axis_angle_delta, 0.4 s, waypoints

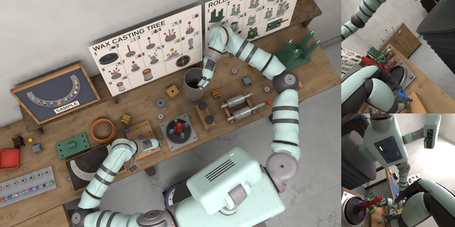R 500 -123 234, -14 48 -87, -75 52 41, 18, tips 13 19 104, 13 61 106, 5 37 62. L 375 125 47, 0 -20 -98, 0 98 -20, 8, tips 13 -25 104, 13 -55 105, 6 -36 61. Base. Camera 139 158 1337, 26 -11 -96, -40 -92 0

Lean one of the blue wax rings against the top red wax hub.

right position: 0.0 0.0 0.0; gripper: 1.8; thumb: 0.0 0.0 0.0; index: 0.0 0.0 0.0; middle: 0.0 0.0 -0.1
left position: -1.0 -4.9 6.4; rotation: 0.97 -0.13 0.18 12.5; gripper: 0.5; thumb: 0.0 -0.2 0.0; index: 0.0 0.2 0.0; middle: 0.0 0.0 0.0
base: 0.0 0.0 0.0
